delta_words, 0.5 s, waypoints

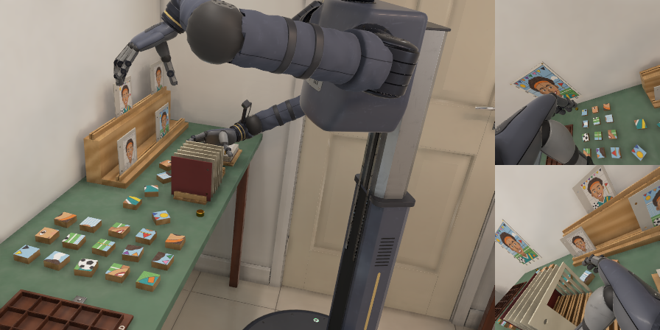R -81 595 1349, -23 29 -93, -97 1 24, 96, tips 15 -29 113, 21 122 114, 4 122 115, -13 123 111, -29 119 91. L -205 288 1036, 0 100 0, 99 0 15, 96, tips 15 12 123, 21 -106 124, 4 -106 125, -13 -107 122, -28 -104 102. Base. Camera 1470, 3 42 91, 100 -8 0

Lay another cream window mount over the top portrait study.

R left 3 down 7 near 15 tipaway 0l500500500 L right 0 B500500500
